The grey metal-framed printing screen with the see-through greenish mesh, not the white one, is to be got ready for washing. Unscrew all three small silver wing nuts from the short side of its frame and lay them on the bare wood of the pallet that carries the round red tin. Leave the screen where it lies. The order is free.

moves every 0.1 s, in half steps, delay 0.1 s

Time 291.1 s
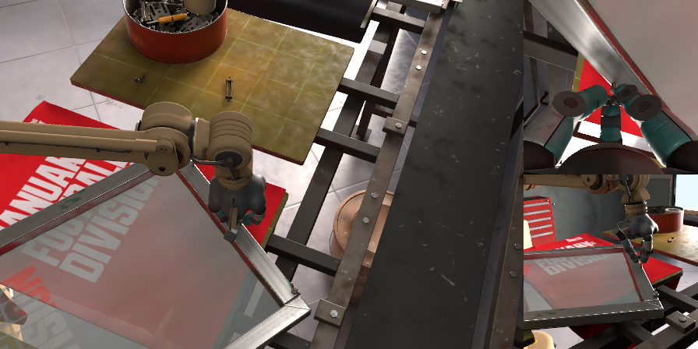C554 R501733396511599500418509556009t500485620i513508621m487507622e386674398

Ri497496498m504494497
Rt500508495i498496498m503494497
R493496513501504499500i497495498m503494497
R482492536501508499500i497495497m503494497
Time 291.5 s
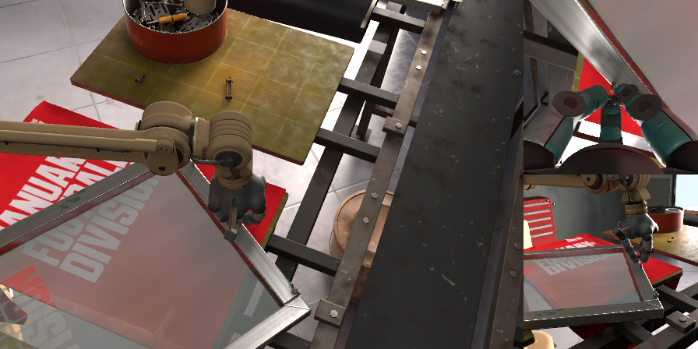C554 R501733397511599500418509557009t500485620i513508622m487507621e386671398

R469486561503514500500i496495497m504494497
R459482583504520501500i497495497m503494497
R455484596504524501500i497495497m504494496
R452486599503524503500t500509494i496494496m505493495
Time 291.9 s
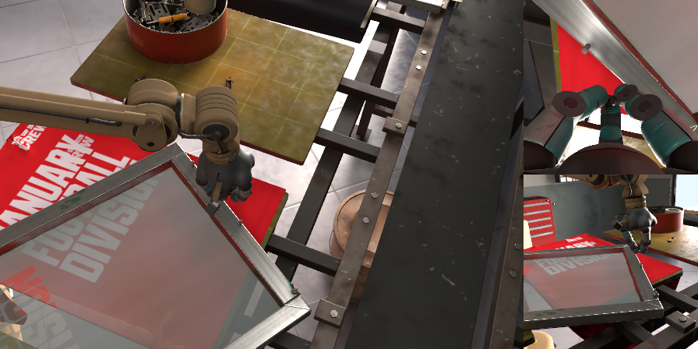C554 R494730411511599501425508566009t500485620i513508621m488507621e383658403

R452490599504524504500t500510493i495493495m505493495
R452492599504522504500t500511493i494493495m505493495
R454494600503522506500i495493496m504493496
R452496599503522506500i495493496m504493496
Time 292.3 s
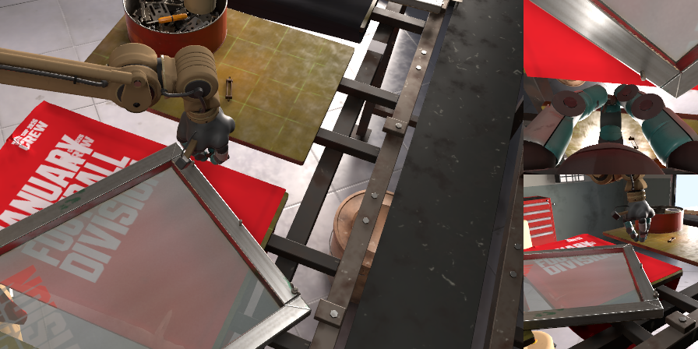C554 R483728434509600501439504579008t500485620i513507621m489506621e376645414

R452498599503522506500i495493496m504493496
R454498597503522506500i495493496m504493496
R455498599501522504500i495493496m503493496
R454500600500522506500i495492495m503493496
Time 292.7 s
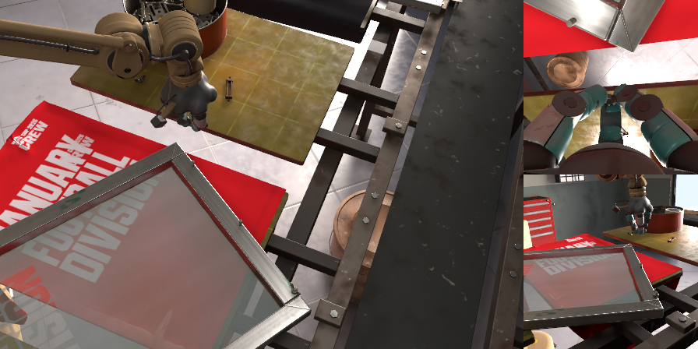C554 R473728455506600502453502588008t500485620i513507621m489506621e372642423

R452502599500522506500t500512492i496492495m503493496
R452504599501522504500i496492496m503493496
R452508599501522504500i497493496m503493496
R454512597500522506500i497493496m503493496
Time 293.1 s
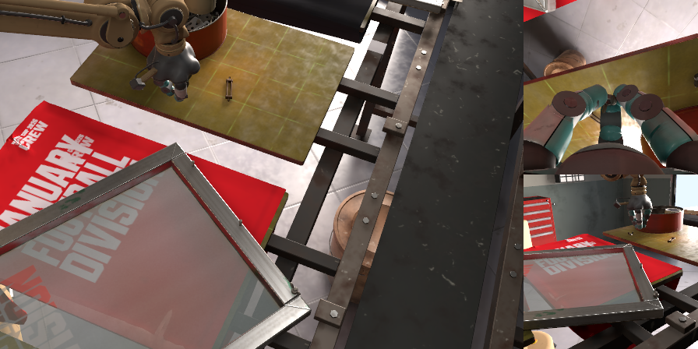C554 R463729476503600501468500595008t500485620i513507621m489506621e368642432

R461528587500518506500i496492496m502493496
R469554570500514503500i497492497m502493497
R480564544500510503500i497492497m502493497
R490554519i496492496m502493497
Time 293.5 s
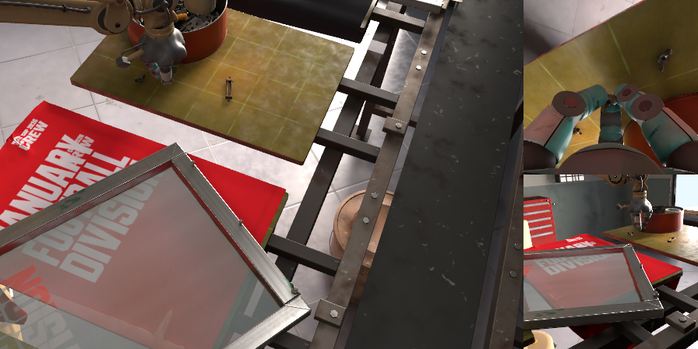C554 R456739491501600500479500598008t500485620i513508621m489506621e368649440

R497538503i496492496m502493497
R499522499i496492496m502493497
R499510499i496492496m502493497
R500506500i496492496m502493497
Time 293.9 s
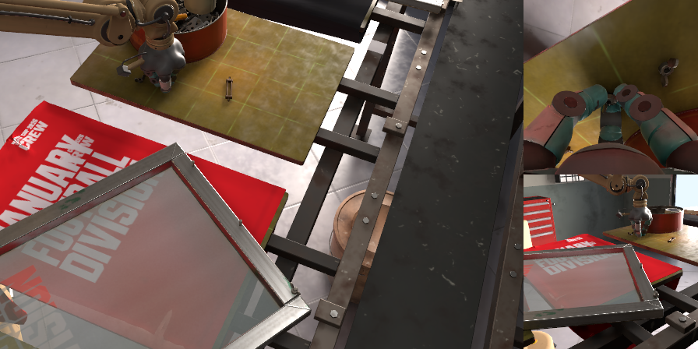C554 R456745492500600500480500598008t500485620i513507621m489506621e369652441

R500506500i496492496m502493497
Ri496492496m502493497
R501504499i497492496m502493497
Ri497493496m502493497
Ri497492496m502493497
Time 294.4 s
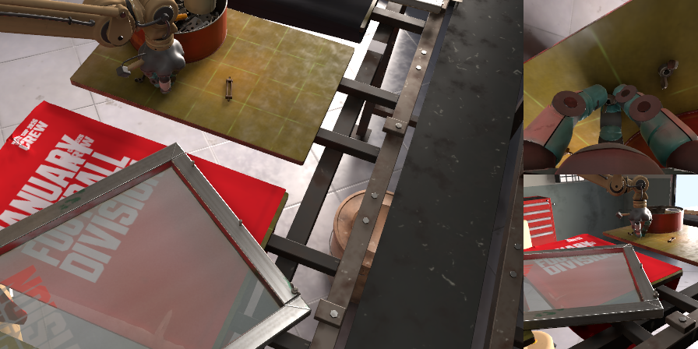C554 R456745492500600500480500598008t500485620i512507621m489506621e369653441

Rt500506496i498496498m501497499
Rt500499500i499500500m499500500
Ri501500499
Ri502501497
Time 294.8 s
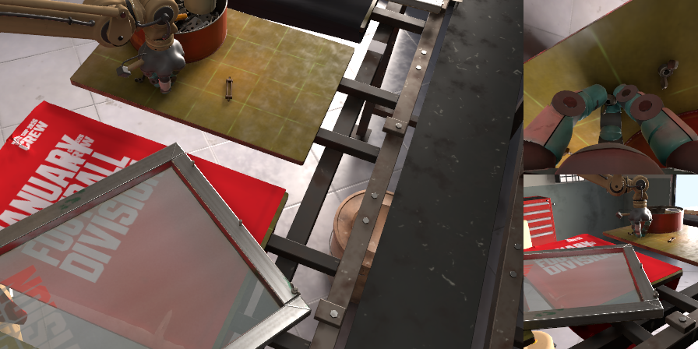C554 R456745492500600500480499598009t500483620i512507621m488507621e369653441

Rt500500499i503502497m499501500
Rt500499499i503502498m498501501
Rt500495500i507504499m495503502
Rt500490499i510506500m486508497
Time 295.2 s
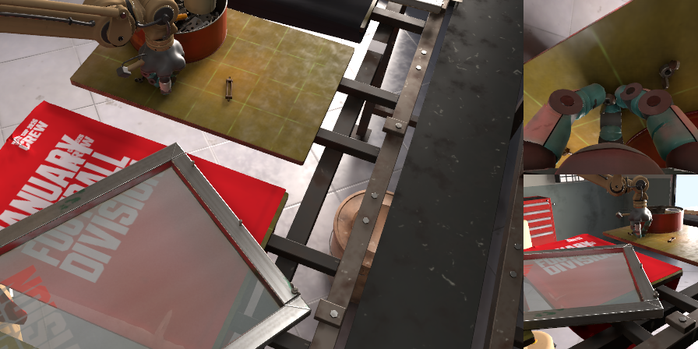C554 R456745492500600500480500598011t500482620i515509618m489506621e369653441

Rt500486499i512507501m483510494
Rt500487499i513507502m473516494
Rt500491500i511506502m480512498
Rt500493501i506504501m491505502
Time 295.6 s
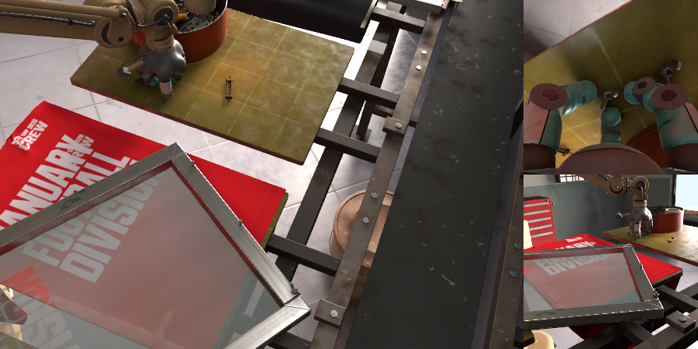C554 R456745492500600500480500598035t500471619i525514619m478513617e369653441

Rm500500503
Rt500499500i501500500m499500502
Rm502499501
Ri498499499m501500500
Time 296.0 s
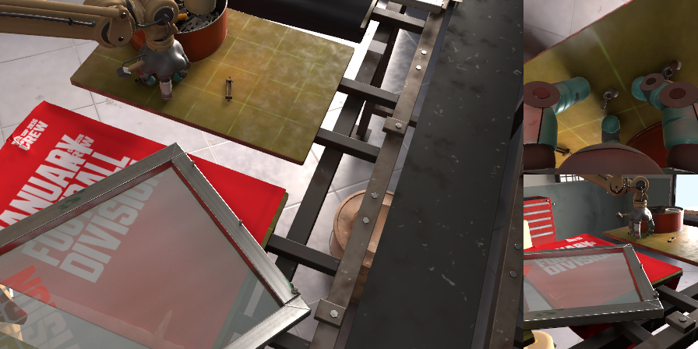C554 R456745492500600500480500598050t500466619i530517619m468518619e369653441

Rt500504499i494497498m505497499
Rt500507498i490494496m508495497
Rt500507497i490494495m509495496
Rt500506498i493496497m507496497
Rt500495502i507504503m496502502
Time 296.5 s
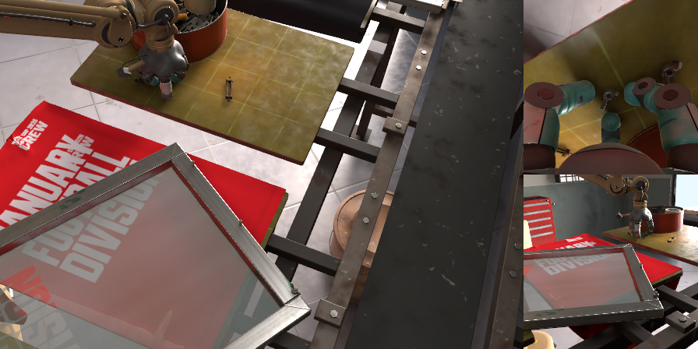C554 R456746492500600500480500598034t500472617i522512616m475514617e369653441

hold
R500494500
R500482500m497502502
R496466499
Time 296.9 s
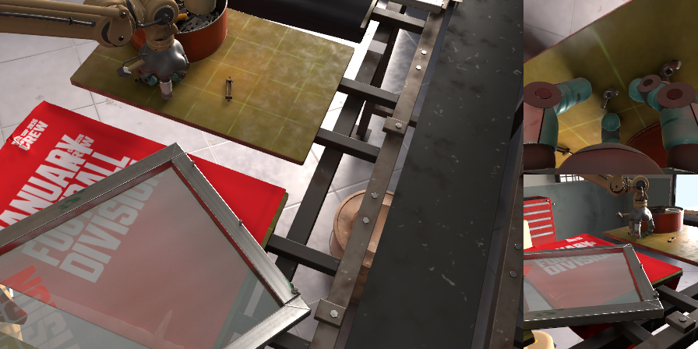C554 R456744492500600500480500598046t500466619i529517619m471517619e369652441

R491452495
R489446495
R489444495
R491456495
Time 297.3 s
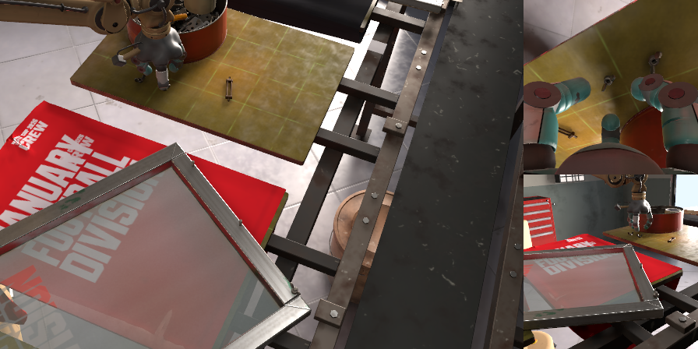C554 R454735491500600500480500598047t500466619i530517619m470517620e367646440

R496478496
R499494499
hold
hold
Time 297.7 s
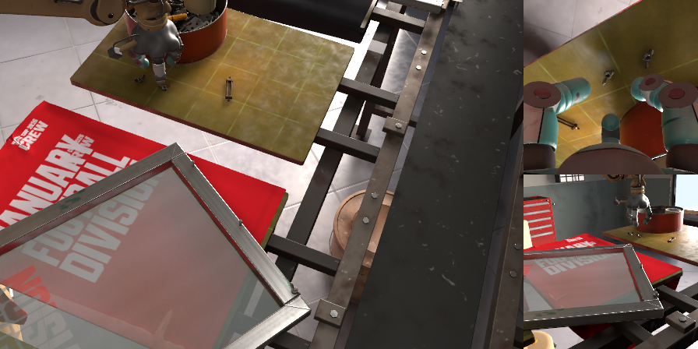C554 R454731490500600500480500598047t500466619i530517619m470517620e365642439

R510482481501506496500t500503500i497499500m503498500
R522464463503512491500t500504500i496498500m505497500
R531448441507518487500t500504500
R540440430507520484500t500504500i496498500m504497500
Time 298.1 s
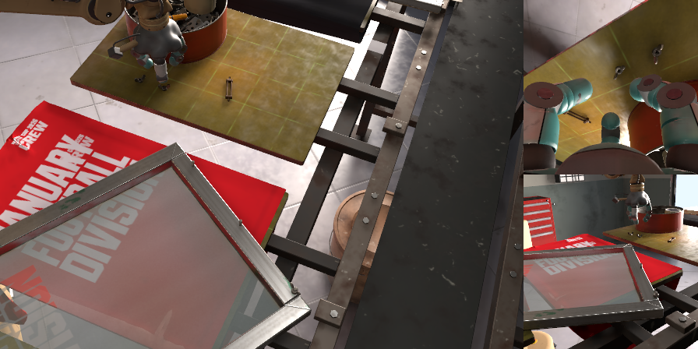C554 R458724484505600502487498599041t500469619i527516619m473515620e364637434

R545442421508522483500t500501500i498499499m503498499
R548452418508526480500t500504498i494496497m507496496
R552460417508528480500t500502500i498499500m501499500
R553466415507526479500t500503499i496498499m504498498
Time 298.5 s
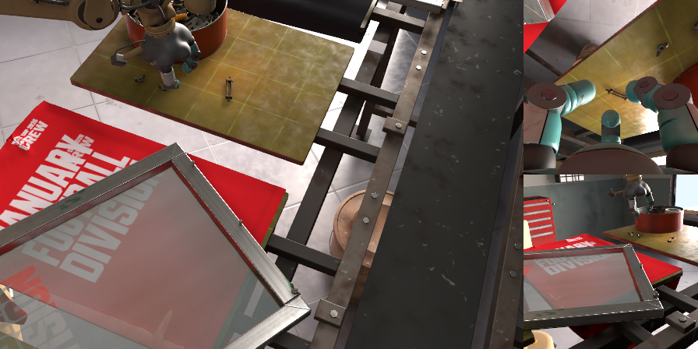C554 R468714467519598506505493600032t500473618i523513618m478513618e362629425

R556470413505526477500t500505498i494496497m507496497
R558474414505528477500t500498501i501501501m499501501
R558476414505528477500t500501500i498499499m502499499
R558478414504526479500t500497502i504502502m495503502
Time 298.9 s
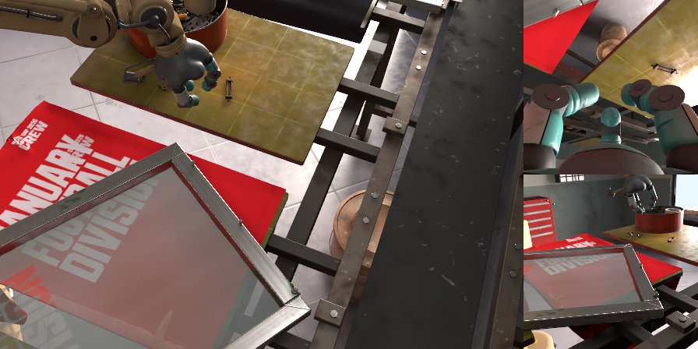C554 R479708451533594505521487597027t500474618i521512618m480511618e362626419

R559480413502526477500t500499501m496502502
R559482413502528477500
R558484411501528476500
R556484413501528476500
